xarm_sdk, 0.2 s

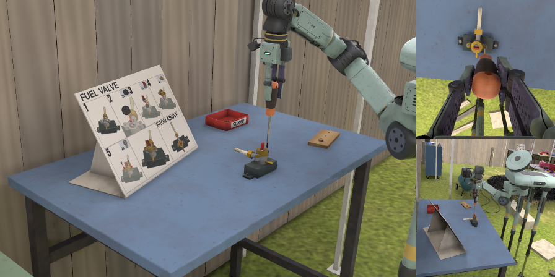R 561 221 242, 0 0 -100, 24 -97 0, 32. Base. Camera -384 1311 631, 70 -63 -35, -66 -75 3
arm.set_servo_cartesian([561.1, 220.9, 242.5, 179.9, -0.1, 13.7])
arm.set_gripper_position(224)
base.move(0.0, 0.0, 0.0)

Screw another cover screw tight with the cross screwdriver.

arm.set_servo_cartesian([561.9, 221.6, 242.4, 179.9, 0.0, 39.0])
arm.set_gripper_position(0)
base.move(-0.1, 0.0, 0.0)
